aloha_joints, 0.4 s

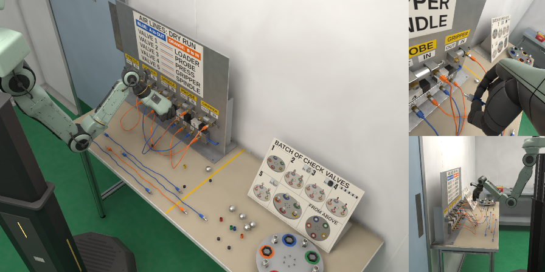R joints 39 15 116 -26 -104 57, 446 -388 239, 22 1 -98, -24 -97 -7, 0, tips 23 43 128, 25 67 131, 8 54 76, -13 52 67. Torso joints 792. Base. Camera -844 -903 1464, 69 18 -70, 25 -97 0
[0.685, 0.255, 2.030, -0.454, -1.819, 0.987, 0.00, 0.023, 0.043, 0.128, 0.025, 0.067, 0.131, 0.008, 0.054, 0.076, -0.013, 0.052, 0.067, 0.792, 0.000, 0.000, 0.000]

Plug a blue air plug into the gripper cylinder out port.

[0.799, 0.359, 1.791, -0.482, -1.723, 1.114, 0.00, 0.025, 0.061, 0.118, 0.028, 0.049, 0.119, 0.008, 0.054, 0.076, -0.013, 0.052, 0.067, 0.792, 0.000, 0.000, 0.000]
